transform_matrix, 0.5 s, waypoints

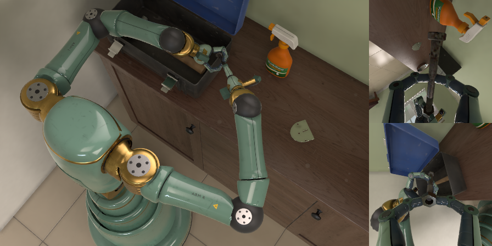R 401 -184 281, 52 67 -53, -16 -53 -83, 12, tips 0 -13 84, 0 10 84. L 435 -154 247, 38 -72 -58, 78 -9 62, 3, tips 0 9 84, 0 -5 84. Camera -65 -473 1337, 25 26 -93, 60 -80 -6
right matrix: 0.839 -0.160 0.519 0.401 -0.517 -0.528 0.674 -0.184 0.166 -0.834 -0.526 0.281; gripper: 0.012; thumb: 0.000 -0.013 0.084; index: 0.000 0.010 0.084
left matrix: 0.500 0.777 0.384 0.435 0.688 -0.086 -0.721 -0.154 -0.527 0.624 -0.577 0.247; gripper: 0.003; thumb: 0.000 0.009 0.084; index: 0.000 -0.005 0.084

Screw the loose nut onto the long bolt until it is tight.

right matrix: 0.817 -0.242 0.523 0.401 -0.570 -0.478 0.669 -0.184 0.088 -0.845 -0.528 0.281; gripper: 0.027; thumb: 0.000 -0.021 0.084; index: 0.000 0.019 0.085
left matrix: 0.502 0.775 0.385 0.434 0.689 -0.089 -0.719 -0.154 -0.522 0.626 -0.579 0.247; gripper: 0.000; thumb: 0.000 -0.004 0.075; index: 0.000 0.017 0.062
